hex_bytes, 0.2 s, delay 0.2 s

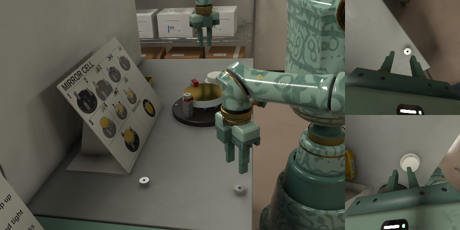R 99 429 1385, 0 100 -1, 95 0 32, 24. L 114 511 682, 1 100 0, 44 0 -90, 43. Base. Camera 587, -4 48 88, 100 8 0

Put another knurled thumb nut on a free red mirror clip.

800800800800800800C6F7F881A87A8057FF7F19CE800800800
